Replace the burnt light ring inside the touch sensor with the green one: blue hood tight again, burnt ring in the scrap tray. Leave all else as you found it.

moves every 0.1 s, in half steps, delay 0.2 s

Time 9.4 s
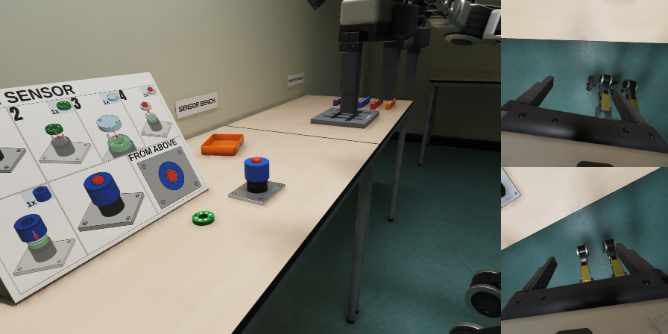C520 R582525433499600500569500572110e637492473 L541520367500600500569500573110e561469297

hold
B502500503
B507500511
B513500523
B519501534
R498500500 B525501544
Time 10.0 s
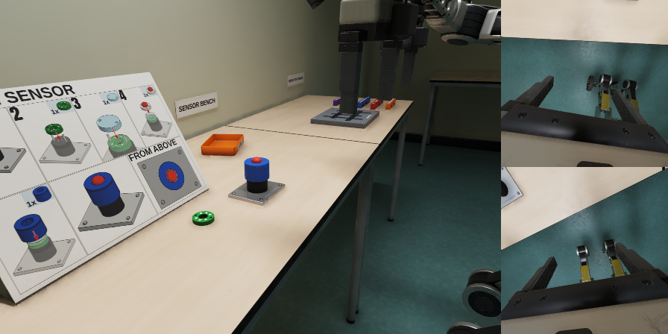C520 R579525433499600500567501574110e635492473 L540520365500600500567500574110e561469297

L498500498 B531501553
B535502560
B539503566
R498500498 L500502498 B541503571
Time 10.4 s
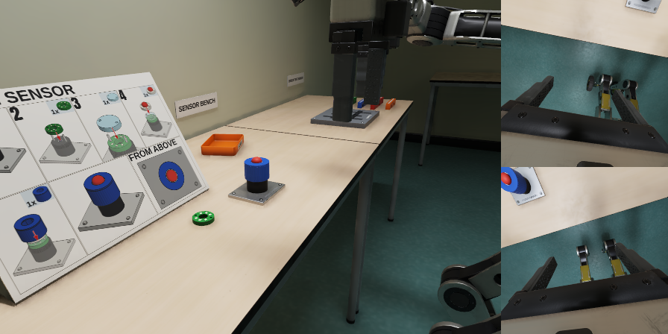C520 R562525428499600500556500583110e614492476 L533520355500600500556500583110e564470291

B543503575
B543503576
B543503576
B542503573
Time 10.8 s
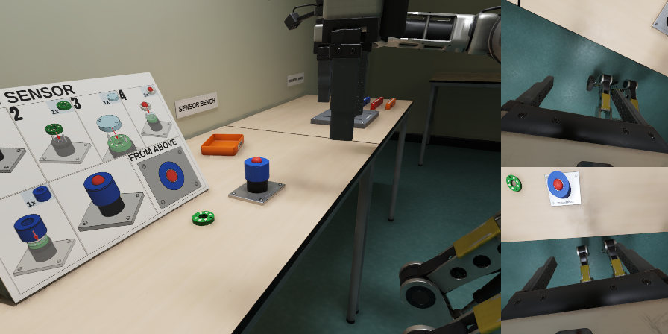C520 R537525415499600500536500593110e578492474 L525520338500600500536500593110e570470282

B540502570
B537502564
R502500500 B533502557
B528502549
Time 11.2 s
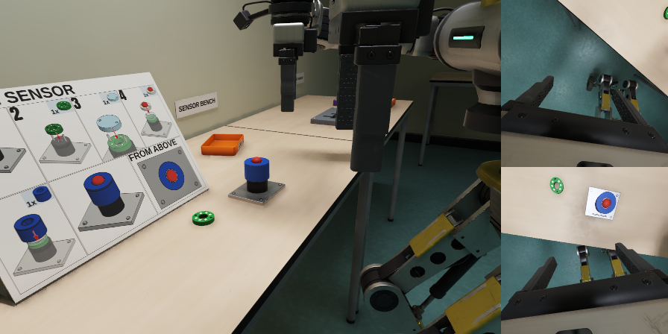C520 R515525397500600500514500599110e542492463 L522521319500600500514500599110e578470275

B523501541
B517500530
L500498502 B511500519
R502500502 B505500508
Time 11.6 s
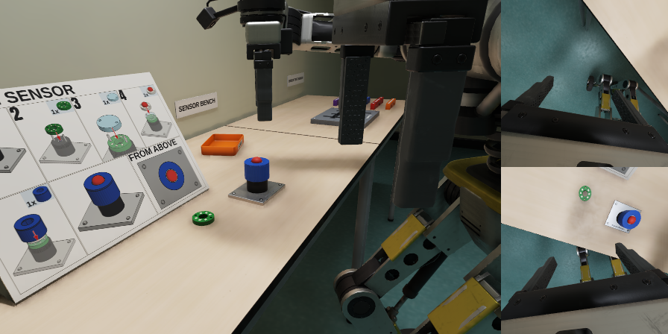C520 R504525383500600500500500600110e519492452 L522521307500600500500500600110e584470271

L500500502
hold
hold
hold
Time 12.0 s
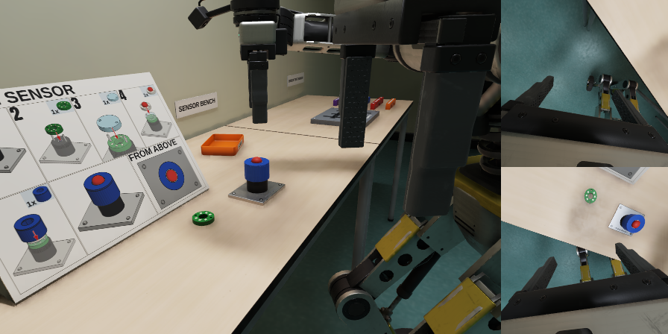C520 R503525381499600500497500600110e514492449 L521520306500600500497500600110e585469271

R503504517500502500500e500492520
R505508538500506500493e504482547
R511512565500512500500e509470575
R516516588500516500495e519468599
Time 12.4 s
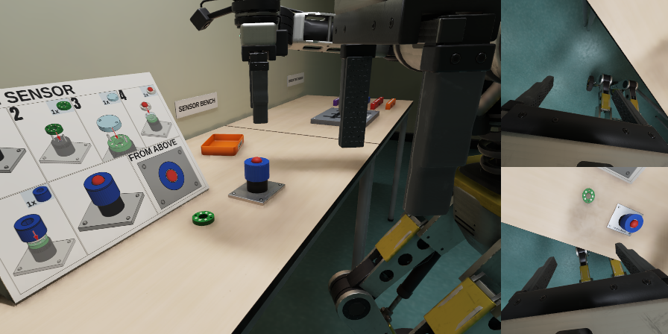C520 R503526384499600500499500600109e514491451 L521520306500600500497500600110e585469271

R520518603500516500500e525484608
R521520608500518498495e531506607
R519520607500518498500
R519520609500518498495
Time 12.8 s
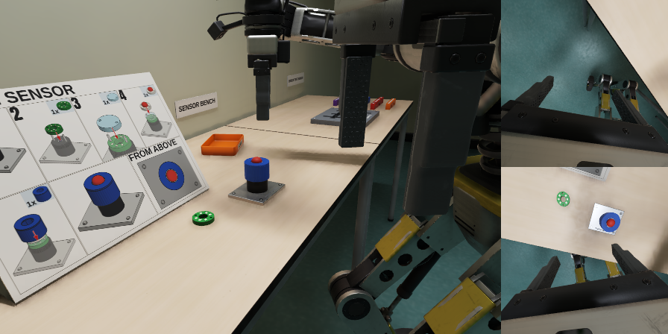C520 R507529404499600499510501599092e518486471 L521520306500600500497500600110e585469271

R519518609500518500500
R519520609502518500494
R519520607502518498500
R517520607500518498495
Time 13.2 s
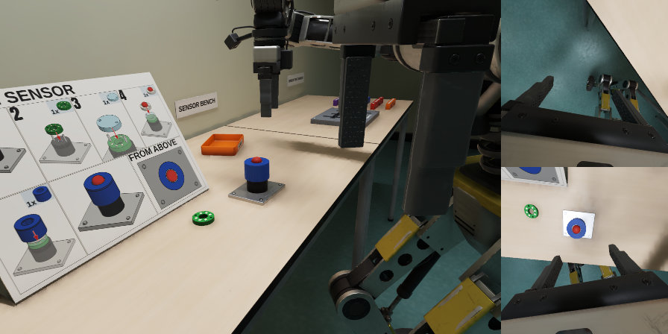C520 R511534428499600499524501597081e529490494 L521521306500600500497500600110e585469271

R517520609500518500500
R519520609502518500495
R519520607502518500500
R517520605502516498496
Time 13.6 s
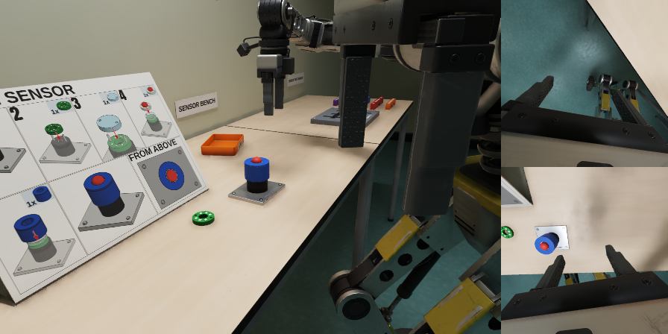C520 R515538452499600499538501593071e548495513 L521520306500600500497500600110e585469271

R513516594500516498500
R512514577500514500500
R508510554502508500500
R504506531502506500500
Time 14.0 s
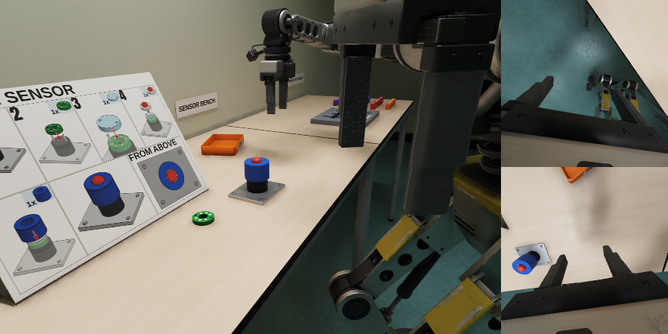C520 R519542474499600499549501587067e569498522 L521520306500600500497500600110e585469271

R501502514
R499500504500500500503
hold
R500500500500500500495
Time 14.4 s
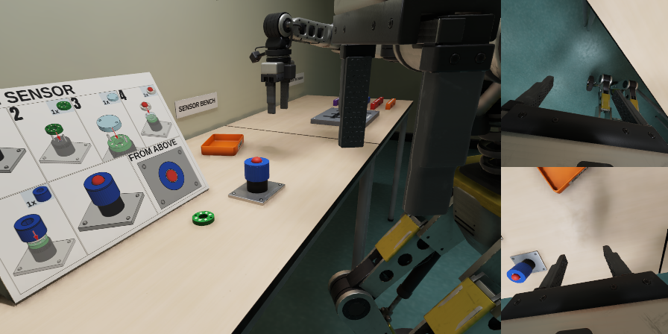C520 R520544481499600500552501585069e577498524 L521520306500600500497500600110e585469271

hold
hold
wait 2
L498502500502500500500
L498506500506502501500
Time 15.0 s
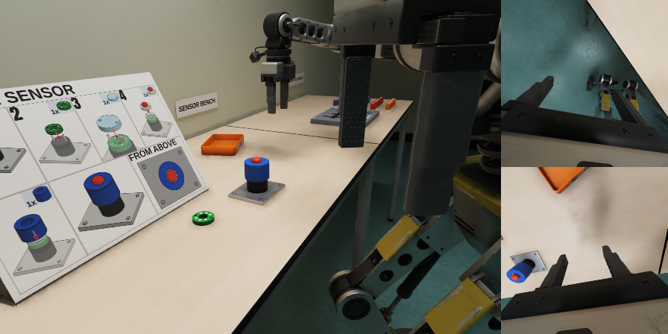C520 R520544481499600500552501585065e577498524 L521521306500600500497500600110e585469271

L496510497509504504500
L494512497513506504500e512524490
L492518501517510505500e512526490
L489520502519512508500e512538488
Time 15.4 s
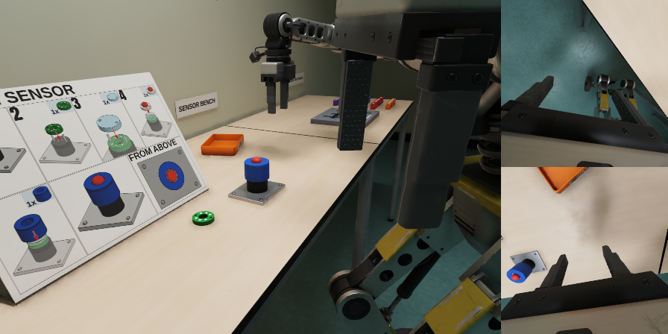C520 R520544481499600500552501585065e577498524 L521522305498600505499495600110e585472270

L487524504523512510500e513548486
L484528509526514513500e511556486
L481532517528518515500e509564485
L475536524529522520500e504572489
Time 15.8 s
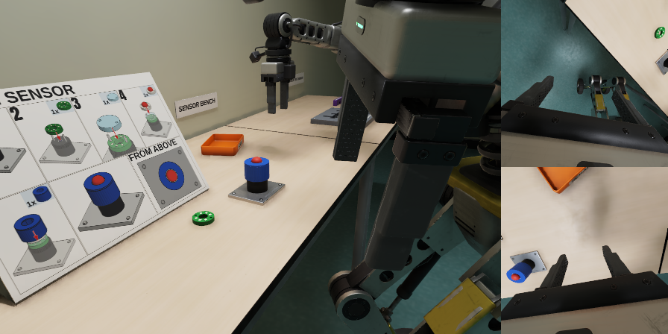C520 R520543481499600500552501585065e577499524 L518527306493597522509479597110e588480267

L470538533531524522500e495578493
L465536545532526524500e488584498
L461536556534530526500e479586504
L457532569533532530500e470586511
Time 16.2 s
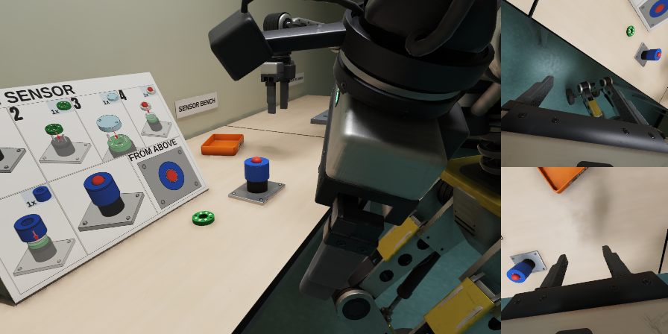C520 R520544481499600500552501585065e577498524 L512535313485588546530460586110e589496265

L457528582530534534500e460586519
L459524592526536533500e451582526
L459518602524540535500e439574534
L462514609520544536500e427568544
